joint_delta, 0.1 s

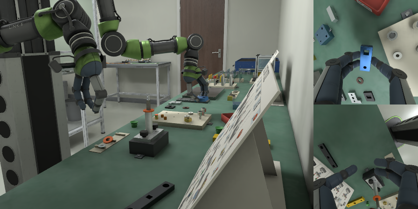R joints -18 -30 131 -30 -74 -131, 323 -199 161, 0 0 -100, -87 50 0, 35, tips 0 -27 130, 12 25 130, -12 25 131. L joints 31 1 94 18 -109 30, 450 408 83, 30 21 -93, -45 -83 -33, 20, tips 0 19 144, 12 -18 146, -12 -18 146. Torso joints 816. Base. Camera 711 -693 313, -39 89 -23, 92 39 -3

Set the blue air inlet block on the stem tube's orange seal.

R500500500500500500501t500500500i500499500m500500500 L424428613572504642485t500476489i500519492m500521491 B500500500
